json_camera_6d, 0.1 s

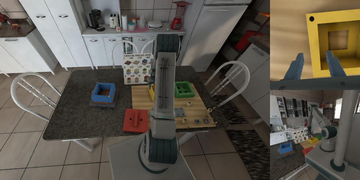R 157 -23 957, 1 63 77, 98 -16 13, 44. Base. Camera 838, 0 -64 -77
{"arm": {"position": [0.157, -0.023, 0.957], "rotation": [-0.207, -0.755, 0.622, 0.978, -0.164, 0.127], "gripper": 0.044}, "base": [0.000, 0.000, 0.000]}

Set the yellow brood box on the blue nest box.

{"arm": {"position": [0.157, -0.020, 0.962], "rotation": [-0.207, -0.755, 0.622, 0.978, -0.164, 0.127], "gripper": 0.044}, "base": [0.000, 0.000, 0.000]}
